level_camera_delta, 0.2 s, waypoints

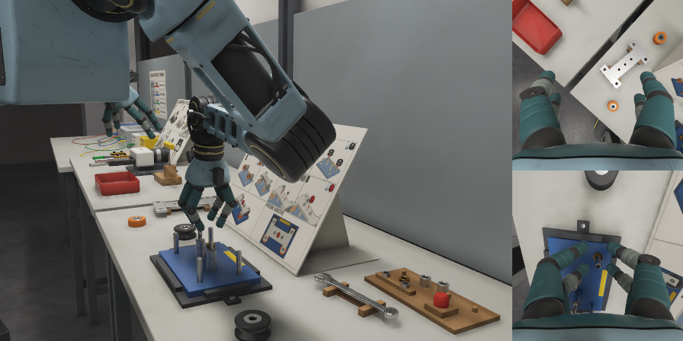R -103 277 897, -7 99 12, 84 0 54, 23, tips 19 -20 131, 19 20 131, -19 21 131, -19 -21 131. L -324 124 1202, 18 88 44, 93 0 -38, 112, tips 19 66 131, 19 -66 131, -19 -66 131, -19 66 131. Base. Camera 353, 0 19 98, 100 0 0

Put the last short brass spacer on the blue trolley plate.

R523477480498515499501i500501500m500499500r500500500 L500500500500500500500i500500500m500500500 B500500500
